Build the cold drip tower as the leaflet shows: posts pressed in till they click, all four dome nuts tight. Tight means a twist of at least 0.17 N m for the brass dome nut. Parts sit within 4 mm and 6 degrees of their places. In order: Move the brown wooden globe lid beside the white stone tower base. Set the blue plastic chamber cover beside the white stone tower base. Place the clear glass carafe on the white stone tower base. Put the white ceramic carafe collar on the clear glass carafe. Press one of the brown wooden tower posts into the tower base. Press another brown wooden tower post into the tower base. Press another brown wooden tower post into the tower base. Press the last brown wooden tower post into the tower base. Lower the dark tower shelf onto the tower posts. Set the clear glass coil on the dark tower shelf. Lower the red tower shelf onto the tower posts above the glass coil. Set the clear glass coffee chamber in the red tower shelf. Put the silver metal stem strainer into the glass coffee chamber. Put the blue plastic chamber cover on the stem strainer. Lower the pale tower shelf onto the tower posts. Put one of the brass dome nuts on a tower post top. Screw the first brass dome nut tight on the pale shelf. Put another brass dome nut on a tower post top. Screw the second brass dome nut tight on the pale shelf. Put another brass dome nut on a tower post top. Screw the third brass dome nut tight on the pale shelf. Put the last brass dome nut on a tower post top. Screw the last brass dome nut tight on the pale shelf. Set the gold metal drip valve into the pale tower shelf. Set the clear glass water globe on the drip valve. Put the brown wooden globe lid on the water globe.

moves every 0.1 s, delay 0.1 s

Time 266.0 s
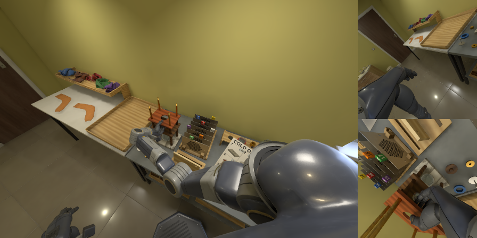C546 R472651384538502593509599495026t515526624i522567626m504567625r488568621l473570609e500618286 L405652257491599510567513427096t515512623i521394624m504394625r487393622l472396602e500615221 E474546

R493498484495500502500e494499491
R493499483
R493499483
R493494483
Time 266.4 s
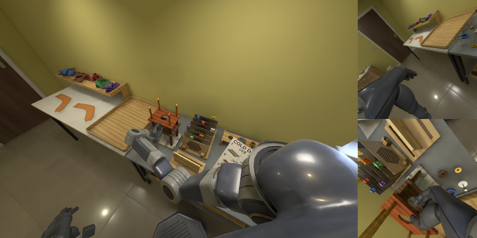C546 R469651377538507592507599490026t515526624i522567626m504567625r488568621l473570609e499619282 L405652257491599510567513427096t515512623i521394624m504394625r487393622l472396602e500615221 E474546

R493482483
R490474478
R486473471
R485475468
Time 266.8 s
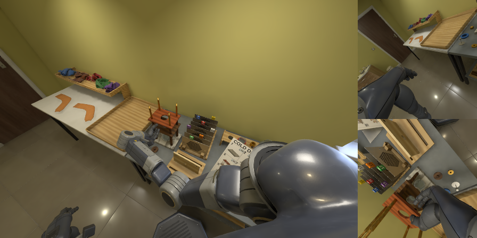C546 R464641367537507592507599490026t515526624i522567626m504567625r488568621l473570609e498619277 L405652257491599510567513427096t515512623i521394624m504394625r487393622l472396602e500615221 E474546

R486479470
R491486479
R497493491
hold
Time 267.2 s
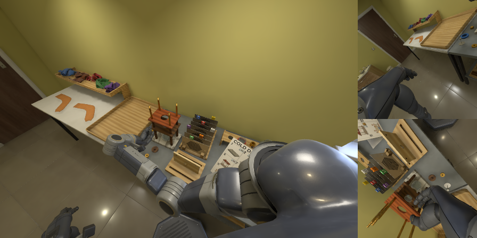C546 R459635358538507592507599490026t515526624i522567626m504567625r488568621l473570609e496618274 L405652257492599510567513427096t515512623i521394624m504394625r487393622l472396602e500615221 E474546

R501500500
hold
Ri500502501
Rt499491502i500512502m500506501r500495498l500499499
Rt499478502i501525502m501519502r501480485l503487495
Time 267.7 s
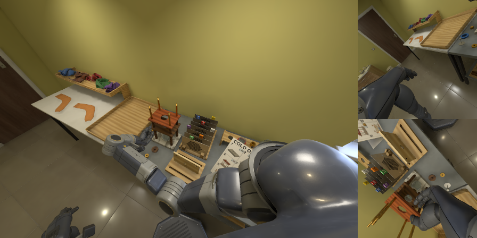C546 R459635358538507592507599490028t515526624i522569626m504567626r488567621l473570609e496618274 L405652257491599510567513427096t515512623i521394624m504394625r487393622l472396602e500615221 E474546

Rt500469500i502529499m502530501r502474467l505474481
Rt501471497i502525496m502530499r502480453l506473463
Rm502520498l505485459
Rt500492498m501510498l501496472
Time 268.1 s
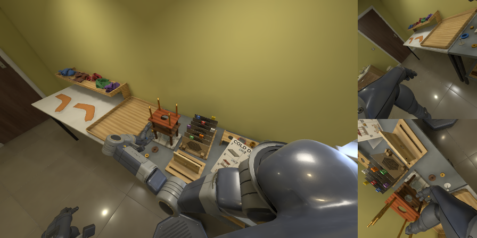C546 R459635358538507592507599490094t515492624i524602625m506600627r490539578l479540580e496618274 L405652257491599510567513427096t515512623i521394624m504394625r487393622l472396602e500615221 E474546

Rr500499496l500500490
Rr500500498l500500498
Rr500500498l500500498 B496497500
Rl500500498 B487490499
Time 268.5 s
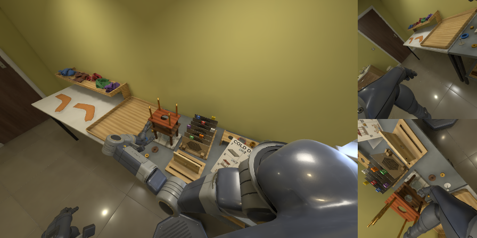C546 R459635358538507592507599490096t515488623i524605624m506606625r490539569l479539562e497618273 L405652257492599510567513427096t515512623i521394624m504394625r487393622l472396602e501615221 E474546

R503499498500500501500r500501499 B476482498
Rr500501499 B471478498
B474481498
Rr500501499 B484489499
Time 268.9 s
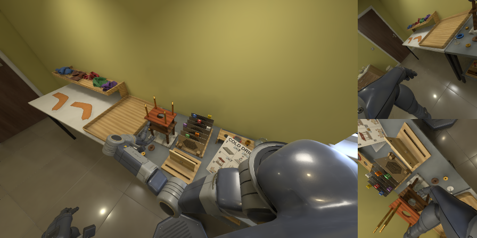C546 R460635358538507592506599490096t515488623i524605624m506607625r490540567l479539560e498619272 L406652256491599510567513427096t515512623i521394624m504394625r487393622l472396602e502614220 E474546

hold
R490503505
hold
hold
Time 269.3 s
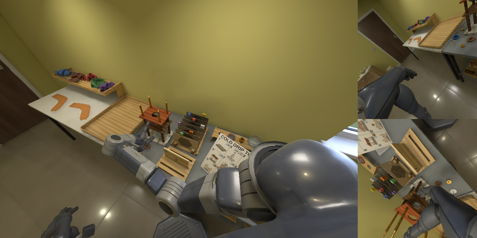C546 R459635358538507592506599490096t515488623i524605624m506607625r490540566l479539560e496618274 L405652257491599510567513427096t515512623i521394624m504394625r487393622l472396602e500615221 E474546

hold
hold
hold
hold
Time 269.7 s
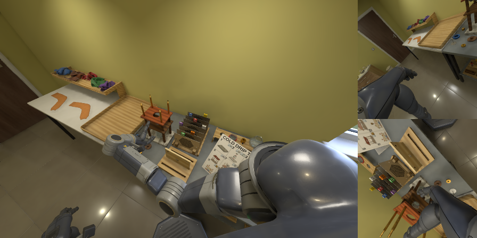C546 R459635358538507592506599490096t515488623i524605624m506607625r490540566l479539560e496619274 L405652257491599510567513427096t515512623i521394624m504394625r487393622l472396602e499615221 E474546

hold
R499500500
hold
R502497498
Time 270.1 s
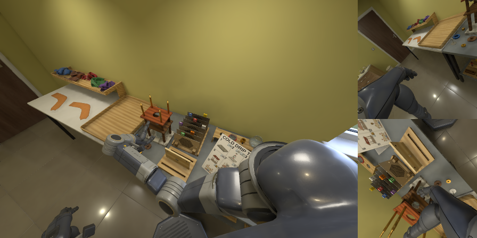C546 R459635358538507592506599490096t515488623i524605624m506607625r490540566l479539560e497618273 L405652257492599510567513427096t515512623i521394624m504394625r487393622l472396602e500615221 E474546

R500496500501500501500e502500507
R498495501501500502500e504501513
R498495502501500502500e505501515
R498495502501500502500e506500517
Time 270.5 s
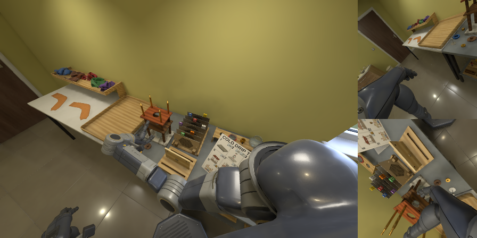C546 R458634359538507592505599491096t515488623i524605624m506607625r490540566l479539560e498619278 L405652257491599510567513427096t515512623i521394624m504394625r487393622l472396602e500615221 E474546

R499496500500500502500e508500519
Re509500520
R502500498500500500500e509500520
R504502498500500499500e509500518
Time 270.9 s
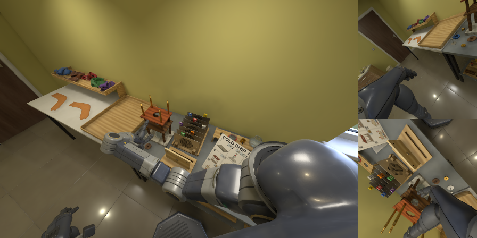C546 R458633359537507592503600491096t515488623i524605624m506607625r490540566l479539560e502619286 L405652257491599510567513427096t515512623i521394624m504394625r487393622l472396602e500615221 E474546

R505504498499500498500e509499516
R505505498499500498500e508499513
R504503498e505499509
R503502498500500499500e503499506
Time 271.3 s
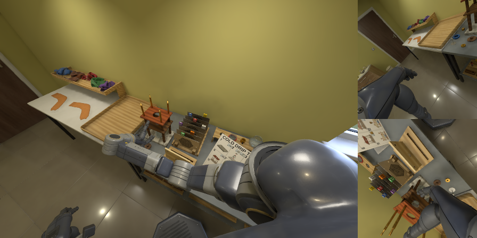C546 R459635358538507592505599490096t515488623i524605624m506607625r490540566l479539560e505619292 L405652257491599510567513427096t515512623i521394624m504394625r487393622l472396602e500615221 E474546

hold
hold
R515499506501506506500t500502501i500496501m500497500
R531499514503513512500t500511501i500485501m500489500
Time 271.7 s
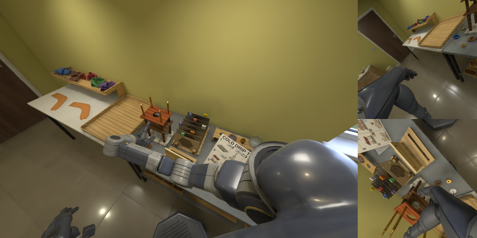C546 R460635358538507592505599491096t515488623i524605624m506606625r490540566l479539560e507620293 L405652257491599510567513427096t515512623i521394624m504394625r487393622l472396602e500615221 E474546

R543499521504518517500t500511501i500485501m500488500
R550498525505521520500t500512500i500494500m500488500
R555498527505523521500t500505500i500498500m500495500
R556498528506523521500m500499500
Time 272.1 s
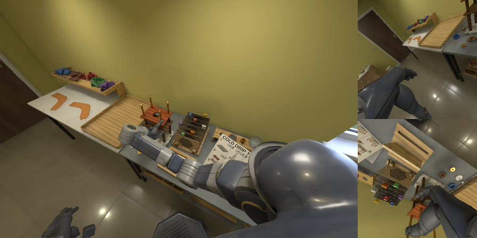C546 R481635368561515578476597499076t515501624i524592626m506592625r490540566l479539560e516624294 L405652257492599510567513427096t515512623i521394624m504394625r487393622l472396602e500615221 E474546

R556498528506523521500t500507501i500495500m500497500r500500499l500500499
R556499527506524522500t500502500i500499500m500498500
R557499526506524522500
R559501524506523522500
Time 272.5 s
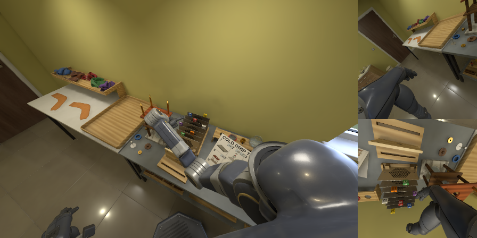C546 R506636380577534554449583522069t515505625i524589626m506590625r490540566l478539559e523625296 L405652257491599510567513427096t515512623i521394624m504394625r487393622l472396602e500615221 E474546

R560505520506523522500
R560508517506523521500r500500501
R560511513506523521500
R561515509506523522500
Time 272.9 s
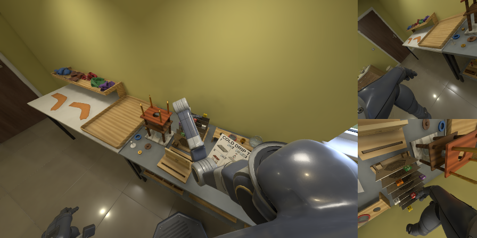C546 R533639388577556529437560549071t515504624i524589626m506590625r490540566l478539559e529626297 L405652257491599510567513427096t515512623i521394624m504394625r487393622l472396602e500615221 E474546

R561519504506523522500
R560521501506523522500e510502500
R560522499506523521500
R559523499506523521500
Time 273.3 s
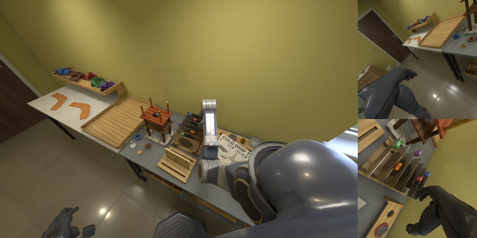C546 R559649389560579510444534576071t515504624i524589626m506590625r490540566l478539559e534627297 L405652257491599510567513427096t515512623i521394624m504394625r487393622l472396602e500615221 E474546

R560524498506523522500
R560523498506523522500
R559523497506523521500
R557523497506522520500
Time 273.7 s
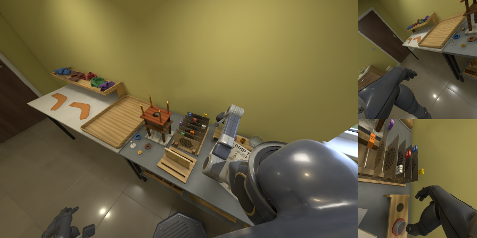C546 R585661389532595500467511594071t515504624i524589626m506590625r490540566l478539559e542624303 L405652257491599510567513427096t515512623i521394624m504394625r487393622l472396602e499615221 E474546

R548524497504518516500
R537525497503512511500
R521524497502506505500
R507521498501502501500
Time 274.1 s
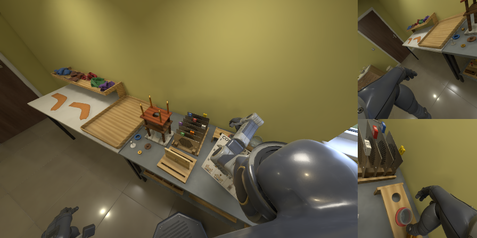C546 R604672388509600500490501599071t515504624i524589626m506590625r490540566l478539559e551620308 L405652257491599510567513427096t515512623i521394624m504394625r487393622l472396602e499615221 E474546

R500512499
hold
hold
hold
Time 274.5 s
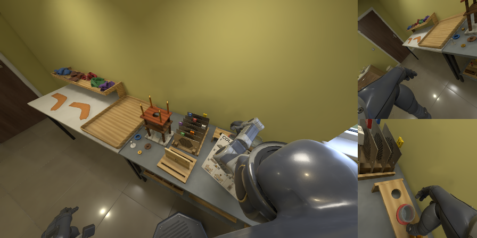C546 R605677388509600500491501600071t515504624i524589626m506590625r490540566l478539559e552620307 L405652257491599510567513427096t515512623i521394624m504394625r487393622l472396602e499615221 E474546

hold
hold
R499498498
hold
hold
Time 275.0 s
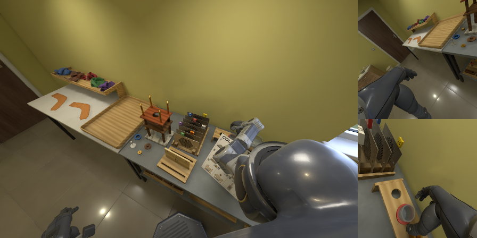C546 R605677388510600500490500600071t515504624i524589626m506590625r490540566l478539559e552620307 L405652257491599510567513427096t515512623i521394624m504394625r487393622l472396602e499615221 E474546

hold
R500503499
R501507500
R501514500
R500519499
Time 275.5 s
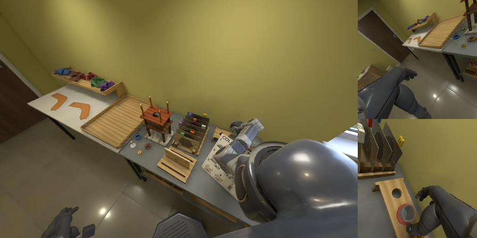C546 R605680388510600500490501600071t515504624i524589626m506590625r490540566l478539559e553620308 L405652257491599510567513427096t515512623i521394624m504394625r487393622l472396602e499615221 E474546

R499518499
R500514499
R500511498
R499508498
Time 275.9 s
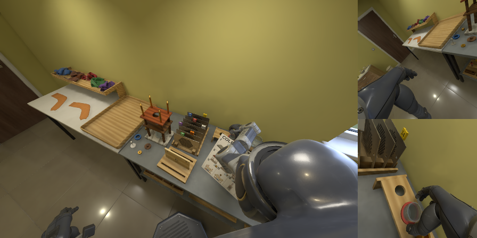C546 R605688388510600500491501600071t515504624i524589626m506590625r490540566l478539559e555620308 L405652257491599510567513427096t515512623i521394624m504394625r487393622l472396602e499615221 E474546

R499505499
R500503499
R500501499501500500500
hold
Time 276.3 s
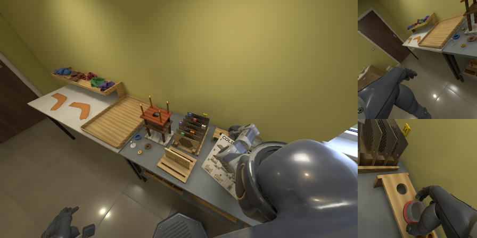C546 R605690388510600500490500600071t515504624i524589626m506590625r490540566l478539559e555619308 L405652257491599510567513427096t515512623i521394624m504394625r487393622l472396602e499615221 E474546

hold
Rt500505500i500497500m500496500
R499499498t500506500i500496500m500495500
Ri500496500m500495500
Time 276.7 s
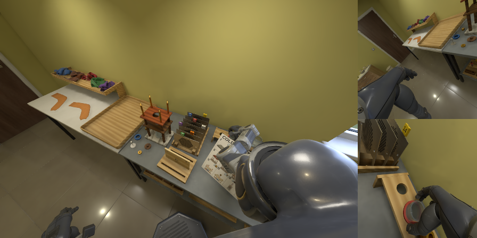C546 R605690388510600501490500600065t515508624i524587626m506587625r490540566l478539559e555620307 L405652257491599510567513427096t515512623i521394624m504394625r487393622l472396602e499615221 E474546

Rt500505500i500496500m500495500
Rt500505500i500496500m500495500
Ri500495500m500495500
Rt500504500i500495500m500495500
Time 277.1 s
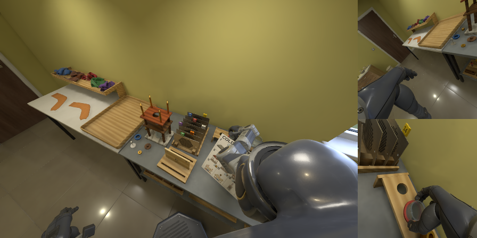C546 R605690388510600501490500600053t515513624i524582626m506581625r490540566l478539559e555620307 L405652257491599510567513427096t515512623i521394624m504394625r487393622l472396602e499615221 E474546

Rt500504500i500495500m500495500
Ri500495500m500500499
Rt500499500i500495500m500501500
Rt499500500i500499500m500499500
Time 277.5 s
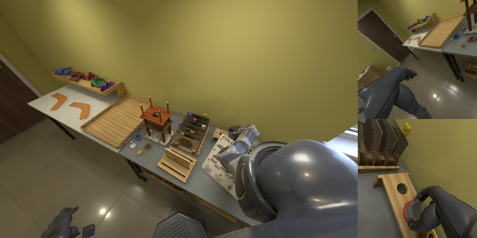C546 R605690388510600501490500600050t515514624i524577626m506580625r490540566l478539559e555620307 L405652257491599510567513427096t515512623i521394624m504394625r487393622l472396602e499615221 E474546

Rt500507499i500497499m500496499r500500499
Rt501515498i499495499m500493499r500500497l501501498
Rt501519497i499492499m500491498
Rr500500497l501501497
R500496499t501518497i499491498m500490498r500500497
